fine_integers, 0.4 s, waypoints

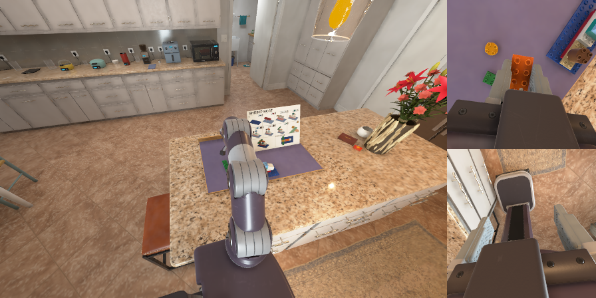R 330 -114 1220, 0 0 -100, 0 -100 0, 94. L 206 697 1065, 37 16 -92, 38 -93 -1, 31. Base. Head 76 45. Camera -40 82 1743, 17 69 -71, 97 -24 0
32976,-11402,122050,31390,3,-10,9400,20633,69691,106477,-29344,-5682,-6126,3084,0,0,0,13272,7809

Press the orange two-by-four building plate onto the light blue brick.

32997,-11404,122044,31402,2,-6,9400,33127,61510,107226,-30617,-651,-6471,114,0,4,0,13268,7810
